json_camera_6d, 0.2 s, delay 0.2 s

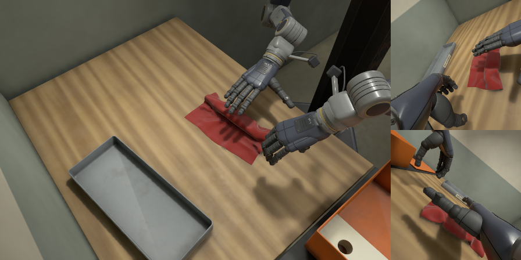R 168 -67 917, -21 78 59, -63 35 -69, 87, tips 117 46 54, 27 143 97, 4 153 102, -17 145 97, -40 121 88. L 220 46 755, 5 58 81, 100 -4 -3, 62, tips 15 -8 124, 21 -85 125, 4 -85 125, -13 -85 121, -28 -88 109. Base. Camera 1574, -5 -58 -81
{"right": {"position": [0.168, -0.067, 0.917], "rotation": [0.746, 0.514, -0.424, -0.633, 0.349, -0.691], "gripper": 0.087, "thumb": [0.117, 0.046, 0.054], "index": [0.027, 0.143, 0.097], "middle": [0.004, 0.153, 0.102], "ring": [-0.017, 0.145, 0.097], "little": [-0.040, 0.121, 0.088]}, "left": {"position": [0.220, 0.046, 0.755], "rotation": [-0.011, -0.814, 0.581, 0.999, -0.036, -0.031], "gripper": 0.062, "thumb": [0.015, -0.008, 0.124], "index": [0.021, -0.085, 0.125], "middle": [0.004, -0.085, 0.125], "ring": [-0.013, -0.085, 0.121], "little": [-0.028, -0.088, 0.109]}, "base": [0.000, 0.000, 0.000]}

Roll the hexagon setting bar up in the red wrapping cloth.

{"right": {"position": [0.168, -0.050, 0.940], "rotation": [0.740, 0.520, -0.427, -0.639, 0.345, -0.687], "gripper": 0.096, "thumb": [0.124, 0.019, 0.041], "index": [0.027, 0.142, 0.098], "middle": [0.004, 0.152, 0.102], "ring": [-0.017, 0.145, 0.097], "little": [-0.040, 0.124, 0.084]}, "left": {"position": [0.220, 0.046, 0.755], "rotation": [-0.011, -0.814, 0.581, 0.999, -0.036, -0.031], "gripper": 0.063, "thumb": [0.015, -0.008, 0.124], "index": [0.021, -0.086, 0.125], "middle": [0.004, -0.085, 0.125], "ring": [-0.013, -0.086, 0.121], "little": [-0.027, -0.088, 0.109]}, "base": [0.000, 0.000, 0.000]}
